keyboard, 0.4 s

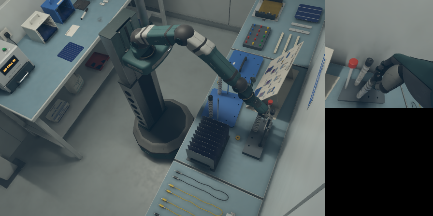R 318 1313 724, 16 98 13, 64 -1 -77, 19, tips 15 28 124, 25 61 126, 6 62 125. Base. Camera 1564, -14 85 52, 99 16 0

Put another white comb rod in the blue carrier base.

> a6 r34 w18 q1 x15 thumb 1 3 -1 index 0 -1 0 middle 0 -1 -1
